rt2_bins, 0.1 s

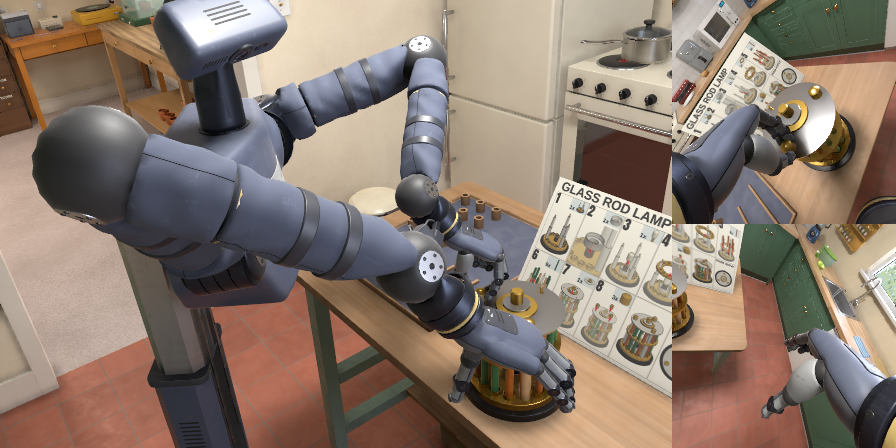R 413 -372 340, 0 0 -100, 100 0 0, 96, tips 15 -12 123, 21 106 124, 4 106 125, -13 107 122, -28 104 102. L 449 6 206, 0 1 -100, -100 3 0, 13, tips 15 -31 124, 25 -58 125, 6 -60 125, -10 -43 56, -22 -42 51. Base. Camera 287 -917 892, -8 87 -49, 99 3 -11

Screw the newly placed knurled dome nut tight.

0 128 128 128 128 128 128 0 128 128 128 128 128 128 128 128 128 128 128 128 128 128 128 128 128 128 127 128 115 255 128 128 128 128 128 128 128 128 128 128 128 128 128 128 128 128 128 128
